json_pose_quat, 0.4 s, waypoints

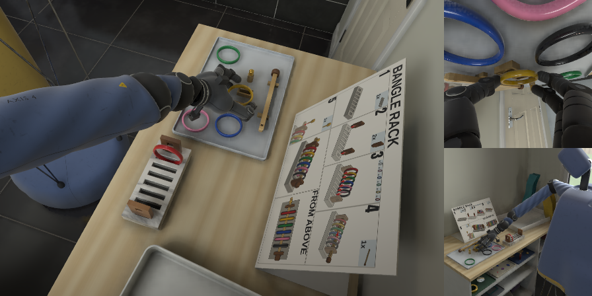R 790 69 34, 37 70 -61, -83 55 13, 63, tips 0 -44 174, 15 45 176, -15 39 175. Base. Camera 900 -469 678, -13 48 -86, 93 36 6
{"arm": {"position": [0.790, 0.069, 0.034], "rotation": [0.355, -0.399, 0.805, 0.258], "gripper": 0.063, "thumb": [0.000, -0.044, 0.174], "index": [0.015, 0.045, 0.176], "middle": [-0.015, 0.039, 0.175]}, "base": [0.000, 0.000, 0.000]}

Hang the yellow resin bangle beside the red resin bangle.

{"arm": {"position": [0.784, 0.055, 0.098], "rotation": [0.348, -0.375, 0.817, 0.265], "gripper": 0.049, "thumb": [0.000, -0.039, 0.174], "index": [0.015, 0.037, 0.175]}}
